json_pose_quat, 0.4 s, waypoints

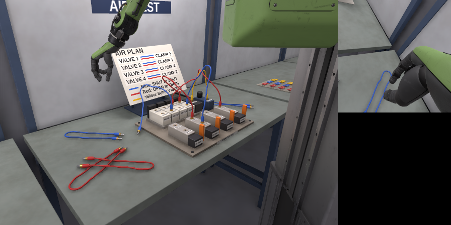R 508 -418 1133, -4 7 -100, 100 -7 -4, 2, tips 19 32 125, 21 64 125, 6 33 91, -12 74 122. Base. Camera 216 450 1361, 4 -92 -39, -100 -4 0
{"arm": {"position": [0.508, -0.418, 1.133], "rotation": [0.040, -0.731, -0.681, -0.011], "gripper": 0.002, "thumb": [0.019, 0.032, 0.125], "index": [0.021, 0.064, 0.125], "middle": [0.006, 0.033, 0.091], "ring": [-0.012, 0.074, 0.122]}, "base": [0.000, 0.000, 0.000]}

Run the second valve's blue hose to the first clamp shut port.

{"arm": {"rotation": [0.040, -0.731, -0.682, -0.012], "ring": [-0.012, 0.074, 0.121]}, "base": [0.000, 0.000, -0.196]}
